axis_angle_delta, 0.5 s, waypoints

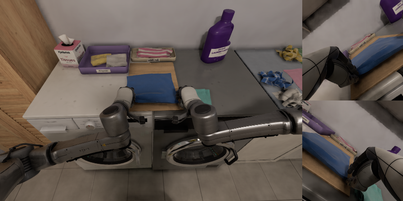R 586 -135 34, 47 5 -88, 88 9 47, 11, tips 16 36 134, 25 63 135, 7 64 135, -11 64 131. L 582 91 33, 47 -2 -88, -88 4 -47, 0, tips 17 -42 135, 24 -55 135, 6 -59 135, -11 -58 131. Base. Head 0 49. Camera 133 -1 553, 66 0 -75, 0 -100 0

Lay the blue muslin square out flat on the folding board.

right position: 0.0 0.1 0.1; rotation: 0.06 1.00 0.02 0.5; gripper: 1.6; thumb: -0.1 -0.1 0.0; index: 0.0 0.4 0.0; middle: 0.0 0.3 0.0; ring: 0.0 0.4 0.0
left position: 0.1 0.0 0.2; rotation: 0.01 1.00 -0.05 0.5; gripper: 1.6; thumb: -0.1 0.8 0.0; index: 0.0 -1.1 0.0; middle: 0.0 -0.8 0.0; ring: 0.0 -0.9 0.0
base: 0.0 0.0 0.0
